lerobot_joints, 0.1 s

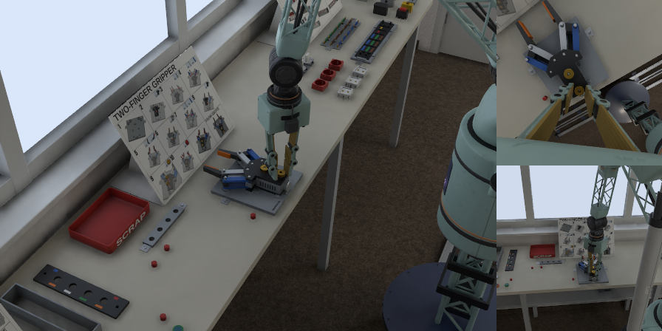R joints -25 41 129 -1 10 66, 563 251 891, 0 0 -100, -64 -77 0, 31. Torso joints 192. Base. Camera -1 1554 2105, 35 -68 -65, -89 -46 0
{"j1.pos": -25.3, "j2.pos": 40.8, "j3.pos": 128.7, "j4.pos": -0.7, "j5.pos": 10.5, "j6.pos": 66.0, "grip.pos": 18, "t1.pos": 192.2, "forward.pos": 0.0, "left.pos": 0.0, "turn_left.pos": 0.0}

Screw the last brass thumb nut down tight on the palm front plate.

{"j1.pos": -25.2, "j2.pos": 40.8, "j3.pos": 128.7, "j4.pos": -0.6, "j5.pos": 10.4, "j6.pos": 44.9, "grip.pos": 18, "t1.pos": 192.2, "forward.pos": 0.0, "left.pos": -0.1, "turn_left.pos": 0.0}
